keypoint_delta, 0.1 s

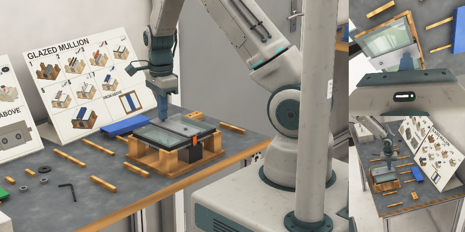R -51 592 1523, 0 100 0, -47 0 88, 0. Base. Camera 1558, -1 36 93, 100 3 0

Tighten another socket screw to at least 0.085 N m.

R501503501498500500499500500 B500500500
